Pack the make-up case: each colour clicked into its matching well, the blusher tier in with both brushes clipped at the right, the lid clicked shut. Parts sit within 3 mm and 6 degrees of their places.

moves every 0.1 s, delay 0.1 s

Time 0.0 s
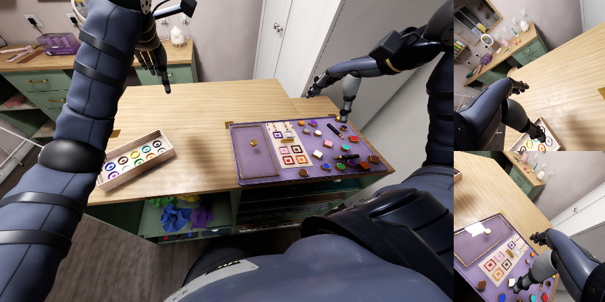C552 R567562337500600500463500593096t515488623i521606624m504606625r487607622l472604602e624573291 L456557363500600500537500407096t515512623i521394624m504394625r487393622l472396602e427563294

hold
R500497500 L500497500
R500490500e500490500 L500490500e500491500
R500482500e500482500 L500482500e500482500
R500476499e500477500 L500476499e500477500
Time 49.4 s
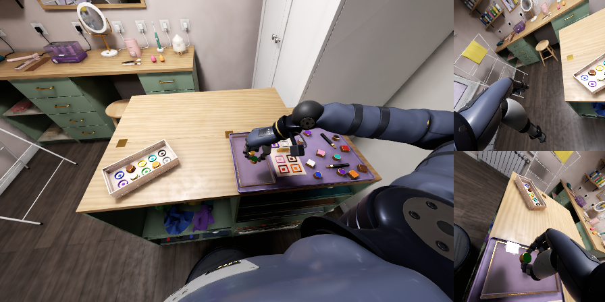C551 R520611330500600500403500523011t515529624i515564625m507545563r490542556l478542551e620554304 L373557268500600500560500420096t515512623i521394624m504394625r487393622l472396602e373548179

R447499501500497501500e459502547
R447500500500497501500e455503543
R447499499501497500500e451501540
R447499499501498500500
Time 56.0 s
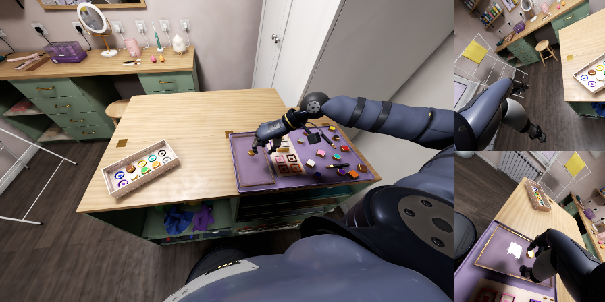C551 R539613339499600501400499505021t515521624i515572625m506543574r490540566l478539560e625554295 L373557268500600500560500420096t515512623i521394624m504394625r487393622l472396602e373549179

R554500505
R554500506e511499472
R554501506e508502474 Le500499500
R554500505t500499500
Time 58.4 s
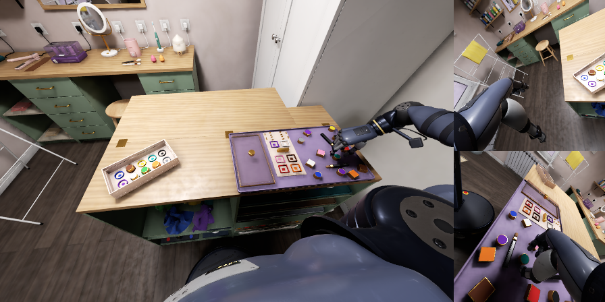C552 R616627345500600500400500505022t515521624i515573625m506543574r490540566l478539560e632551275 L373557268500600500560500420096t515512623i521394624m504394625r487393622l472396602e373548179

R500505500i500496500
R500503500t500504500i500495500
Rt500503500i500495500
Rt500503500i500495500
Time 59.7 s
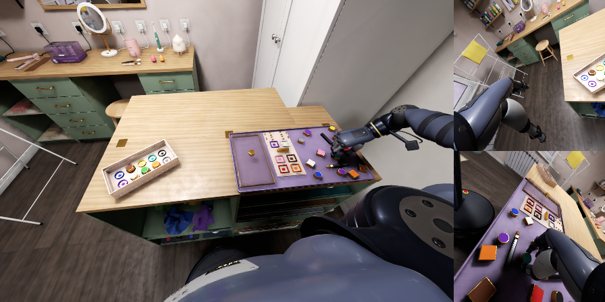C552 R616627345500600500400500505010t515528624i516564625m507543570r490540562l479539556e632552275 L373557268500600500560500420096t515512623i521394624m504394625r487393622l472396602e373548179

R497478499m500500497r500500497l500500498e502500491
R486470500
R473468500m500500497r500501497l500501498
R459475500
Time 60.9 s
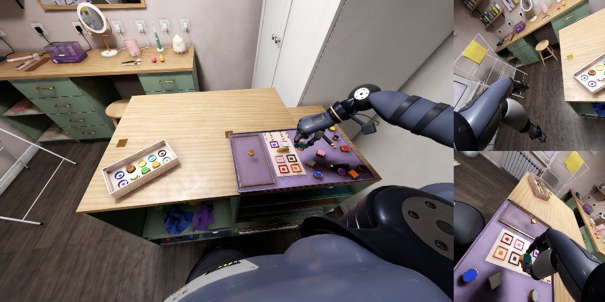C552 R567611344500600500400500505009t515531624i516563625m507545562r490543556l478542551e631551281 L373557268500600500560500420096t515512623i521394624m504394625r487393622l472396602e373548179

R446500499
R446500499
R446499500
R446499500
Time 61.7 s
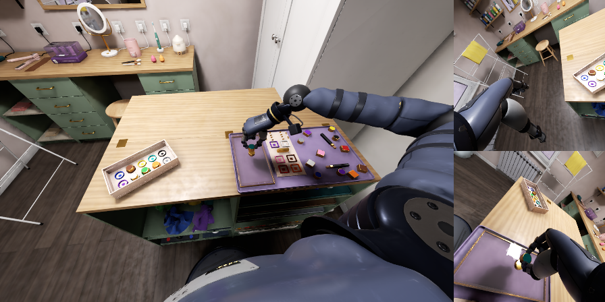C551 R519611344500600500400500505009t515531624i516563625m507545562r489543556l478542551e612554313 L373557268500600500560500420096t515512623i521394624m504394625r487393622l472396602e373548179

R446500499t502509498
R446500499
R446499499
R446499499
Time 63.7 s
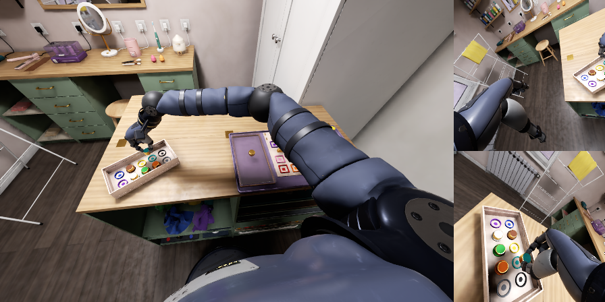C552 R424616343500600500400500505009t516530624i516563625m507545562r489543556l478542551e527559335 L373557268500600500560500420096t515512623i521394624m504394625r487393622l472396602e373548179

hold
R500509502t500511497i501489497
R500518503t500512496
R500521502t500513496i501487496
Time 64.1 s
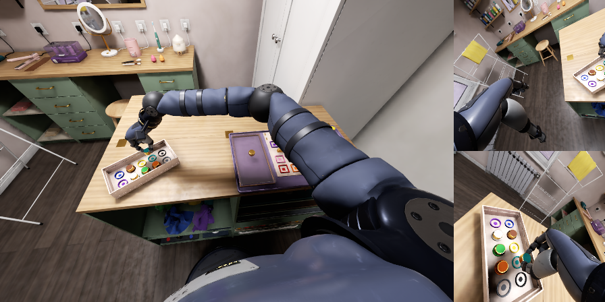C551 R424618344500600500400500505008t516531624i515563625m507545562r489543556l478542551e527562334 L373557268500600500560500420096t515512623i521394624m504394625r487393622l472396602e373548179

R500517501i502487496
R500512500i502486496
R500507499
R500505499
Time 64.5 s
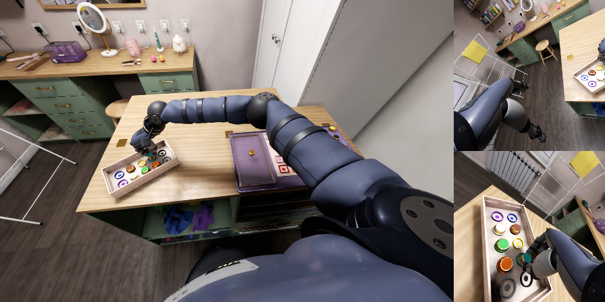C552 R424625344500600500400500505008t515531624i515563625m507545562r489543556l478542551e526565334 L373557268500600500560500420096t515512623i521394624m504394625r487393622l472396602e373548179

R500505500
R500505500
R500504500
R501504500
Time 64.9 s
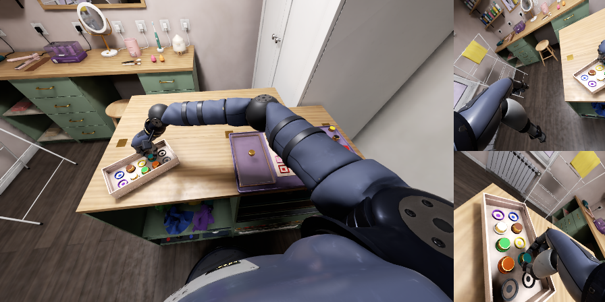C551 R424627344499600500400499505008t515531624i515563625m507545562r489543556l478542551e526566333 L373557268500600500560500420096t515512623i521394624m504394625r487393622l472396602e373548179

R501505501
hold
hold
R500502501t501511497i502490497
R500500501t500504499i500496499
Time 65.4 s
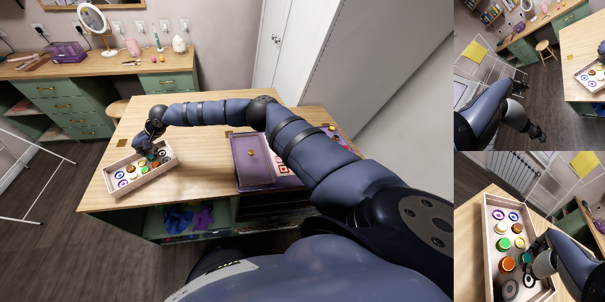C551 R424627344499600500400499505010t516529624i515563625m507545562r489543556l478542551e526566334 L373557268500600500560500420096t515512623i521394624m504394625r487393622l472396602e373548180

R500498501t500500499i500501500
R501494500t500499500i500502500
R501487500t500499500i500503500e501490502
R502480500t500497500i500504500e503486503
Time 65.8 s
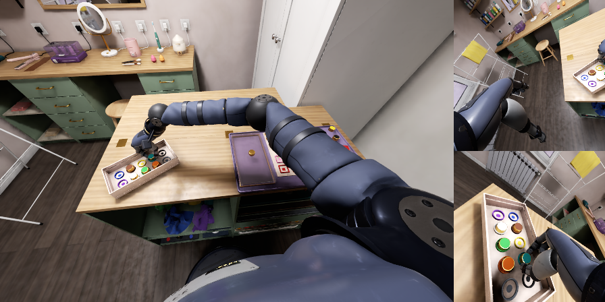C552 R424625344500600500400500505014t516527624i515565625m507545562r489543556l478542551e527564334 L373557268500600500560500420096t515512623i521394624m504394625r487393622l472396602e373548179

R510475499i500504500m500499505r500498504l501498503e511483506
R520472498i500503500m500498507l501497504e524484508
R536479496500501500500i500502500m500498508r500498507l500499503e538486510
R548489495500502500500t500499500m500500506r500500504l500500502e550490509
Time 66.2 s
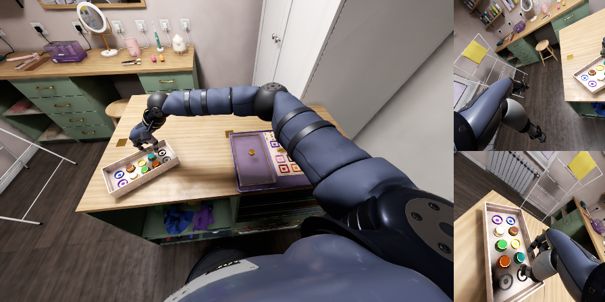C552 R429615343500600500400500505018t515524624i515569625m507544567r490541559l478540553e532559336 L373557268500600500560500420096t515512623i521394624m504394625r487393622l472396602e373548180

R554497494m500500502r500500504l500500502e554495506
R554499493499501500500m500500502e554496502
R554501493499502499500m499500502r500500502l500500502e554497498
R554500494t500499500i500501500r500500502e553496495 Le499502501
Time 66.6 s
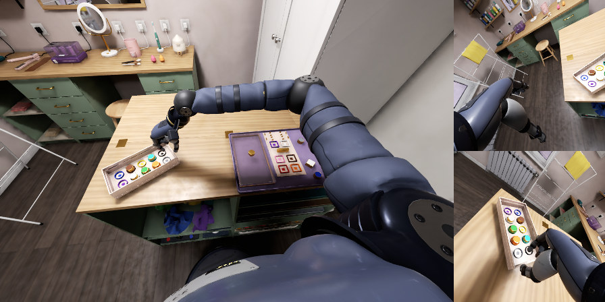C552 R453613340499600500400499508019t515523624i515571625m507543572r490541564l478540556e560556338 L373558268500600500560500420096t515512623i521394624m504394625r487393622l472396602e373548179

R554501494500501499500m500501502l501500502e552497491
R554501494500502500500r500499501e551498487
R554500494499502500500 Le500499500
R554501493499501499500l500499501
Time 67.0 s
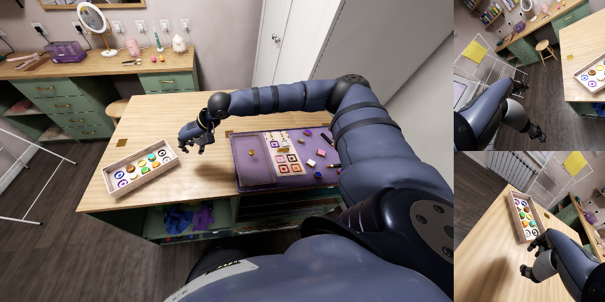C551 R474612338499600501401499511020t515523624i515572625m506544574r490541566l478540558e578554335 L373557268500600500560500420096t515512623i521394624m504394625r487393622l472396602e373548180

R554501493500501499500
R554501493499502499500t500499501
R553500494
R553500494500501500500
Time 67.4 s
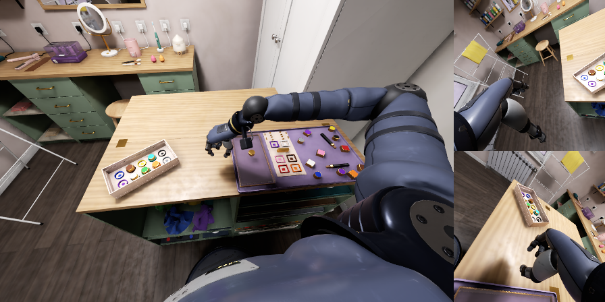C551 R497613335499600500401499513021t515522624i515572625m507544574r490540566l478539559e600554323 L373557268500600500560500420096t515512623i521394624m504394625r487393622l472396602e373548179

R554501494500501500500
R554501494499502499500i500501500
R553500494
R553500494500501499500t500499500
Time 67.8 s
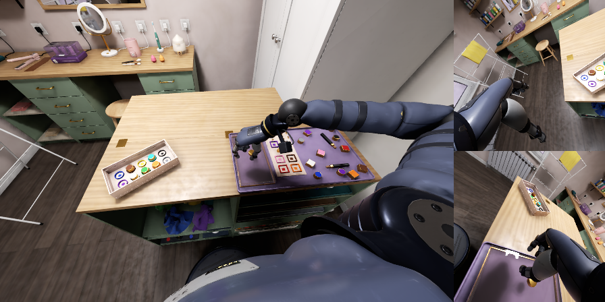C551 R521613332499600500401499516022t515521625i515572625m507544574r490540566l478539559e619554304 L373557268500600500560500420096t515512623i521394624m504394625r487393622l472396602e373548179

R553500494500502500500
R553500494
R554500494499501499500e516499450
R554501494499502499500e512501451
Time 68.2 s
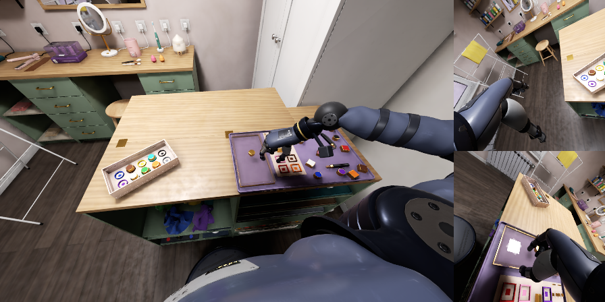C551 R547613329499600501402499518023t515521625i515573626m507544575r490540566l478539559e632552275 L373557268500600500560500420096t515512623i521394624m504394625r487393622l472396602e373549180

R553501494e508501453
R553501494500501499500e505500458
R553502494500502499500e502501463
R551504494i500501500e499502468
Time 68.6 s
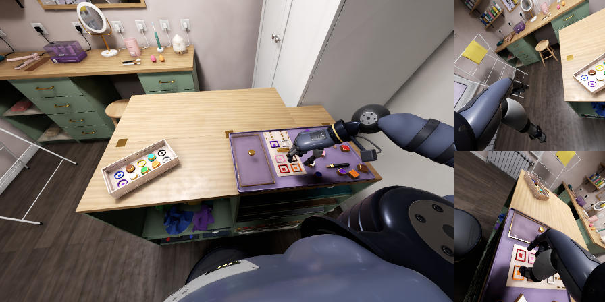C551 R571613326500600501402499521023t515521625i515573626m507544575r490540566l478539559e635552255 L373557268500600500560500420096t515512623i521394624m504394625r487393622l472396602e372548180

R543507495e499503478
R532510497500501500500
R519510498
R509508499
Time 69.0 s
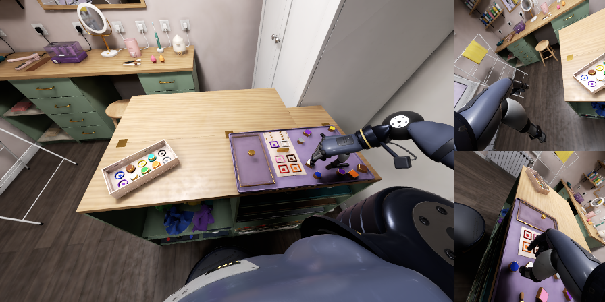C551 R588617324499600501403499523023t515521625i515574626m507544575r490540566l478539559e634554248 L373557268500600500560500420096t515512623i521394624m504394625r487393622l472396602e373548179

hold
hold
hold
R499504499
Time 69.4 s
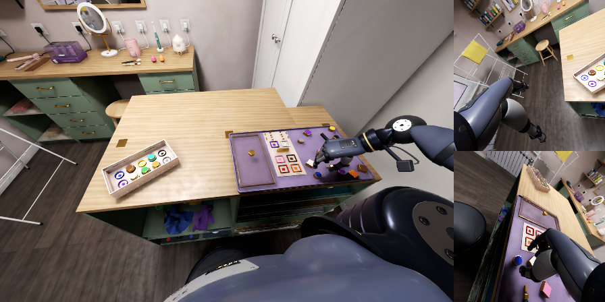C551 R589618324499600501403499523023t515521625i515574626m507544575r490540566l478539559e634554248 L373557268500600500560500420096t515512623i521394624m504394625r487393622l472396602e373548179

R499509498
R499514498
R500517499
R500516500
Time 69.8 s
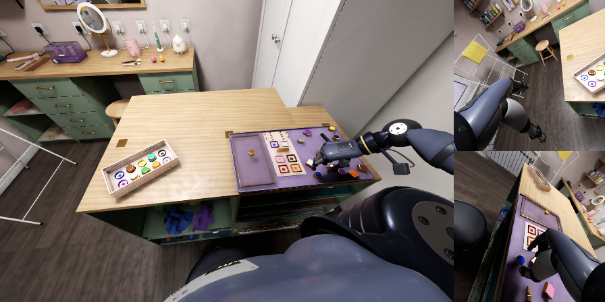C551 R589622323500600500403499522023t515521625i515574626m507544575r490540566l478539559e634554248 L373557268500600500560500420096t515512623i521394624m504394625r487393622l472396602e373548179

R500513500t500506500i500495500
R500509500t500507500
R500505500t500507500i500495500
R500503500t500506500i500494500
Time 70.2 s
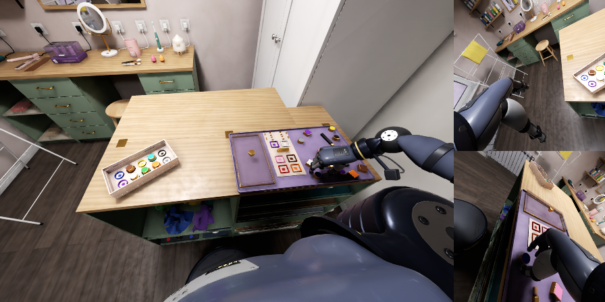C552 R589628323500600500403499522016t515526625i515570626m507544575r490540566l478539559e634554250 L373557268500600500560500420096t515512623i521394624m504394625r487393622l472396602e373548179

Rt500505500
Rt500503500i500499500
Rt500505498i500495498m500500499l501500500
Rt500509497i501490497m500500497r500500497l501501498
Rt501512496i502487496
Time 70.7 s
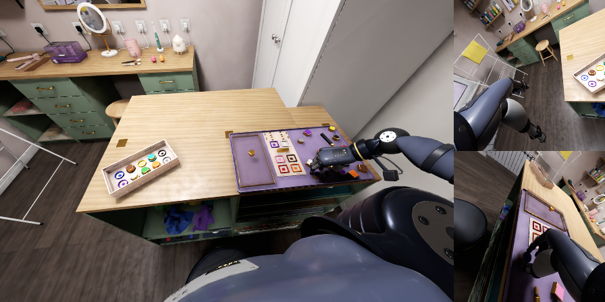C551 R589628323500600501403499522011t515530625i515567626m507544574r490540566l478539559e634554250 L373557268500600500560500420096t515512623i521394624m504394625r487393622l472396602e373548179

Ri502488497m500500497r500500497l501500497
Rm500500497r500500497l501500498
Rm500500497r500500497l501500498
R500498500m500500497r500500497l500500498
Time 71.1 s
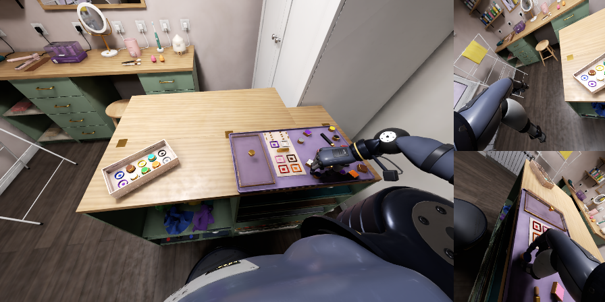C551 R589628323500600501403499523010t515530624i516566625m507544570r490540562l479539556e634554250 L373557268500600500560500420096t515512623i521394624m504394625r487393622l472396602e373548179

R500494500
R500486499m500500497r500501497l500500498
R497478500
R487470501m500500497r500501498l500501498
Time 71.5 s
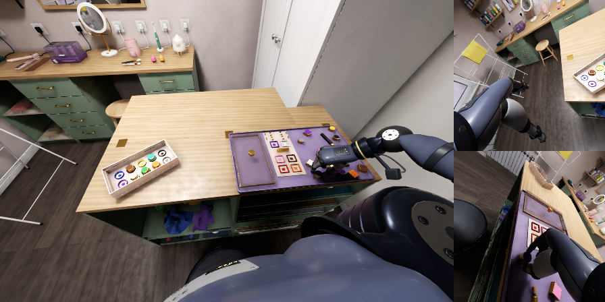C552 R589625323500600501403499523010t515531624i516566625m507544567r490540559l479540554e634553249 L373557268500600500560500420096t515512623i521394624m504394625r487393622l472396602e373548179

R474467503e500499506
R461475504m500501498r500501498e501500515
R452486506e501499526
R448494506m500501499r500501499l500501499e500498534
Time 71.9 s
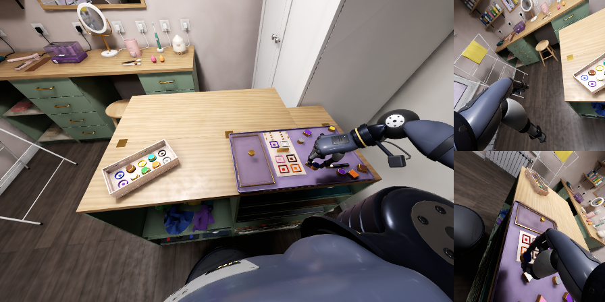C551 R575612325500600501403500522010t515531624i516566625m507545564r490541557l478541552e635552255 L373557268500600500560500420096t515512623i521394624m504394625r487393622l472396602e373548180

R446497506e498498540
R446499505e495499544
R447500505500500500500r499502499e492501548
R447500504
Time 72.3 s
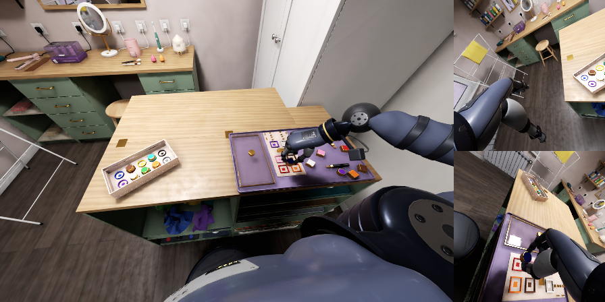C551 R552611327500600500403500522010t515531624i516566625m507545563r490542556l478542551e633552274 L373557268500600500560500420096t515512623i521394624m504394625r487393622l472396602e373548179

R446499503
R446499503
R446500502
R446500501
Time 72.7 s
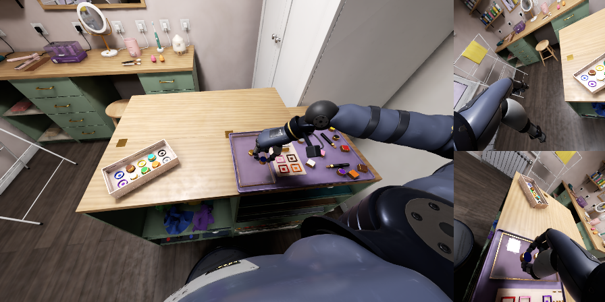C552 R531611329500600500402500522010t515531624i516566625m507545563r489543556l478542551e626553292 L373557268500600500560500420096t515512623i521394624m504394625r487393622l472396602e373548179

R447500500e463500551
R447499500
R447499499
R446500498
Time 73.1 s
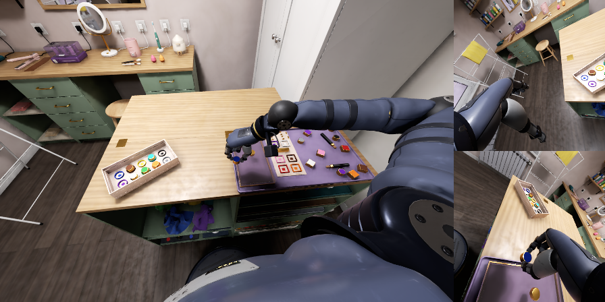C552 R508611329500600500402500522010t515531624i516566625m507545563r489543556l478542551e610554315 L373557268500600500560500420096t515512623i521394624m504394625r487393622l472396602e373548179

R446500498
R447499498
R447499497e448501525
R447500497e445502520
